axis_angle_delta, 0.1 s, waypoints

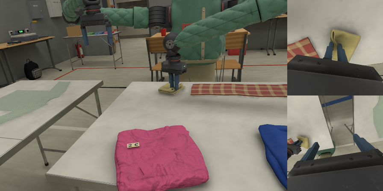R 617 -410 985, 0 0 -100, 0 -100 0, 110. L 554 -82 748, -1 0 -100, -44 -90 0, 15. Camera 1481 52 1100, -88 -28 -38, -26 96 -9

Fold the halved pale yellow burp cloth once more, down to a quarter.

right position: 0.0 0.0 0.0; rotation: -0.70 -0.71 -0.08 0.1
left position: -0.2 -0.1 0.0; rotation: -0.78 -0.33 0.54 0.8; gripper: 1.5
